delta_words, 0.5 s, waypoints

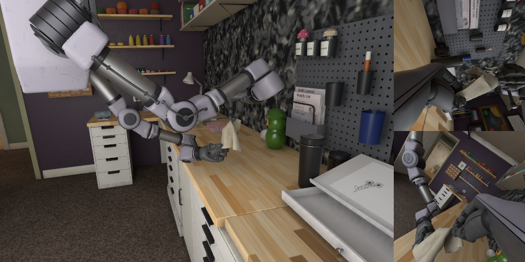R 136 196 938, -21 90 38, -47 -43 77, 0, tips 15 37 125, 21 50 125, 5 49 125, -12 42 59, -27 39 53. L 95 317 937, 28 -48 -83, -96 -20 -20, 0, tips 15 -38 124, 21 -54 125, 5 -49 126, -11 -40 66, -27 -38 59. Base. Camera 495, -1 26 97, 100 4 0

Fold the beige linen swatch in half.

R right 0t501510497i500495498m500498499r500500501l500500500 L tipaway 0t500493501i500506500m500503499r500500500l500499500 B500500500
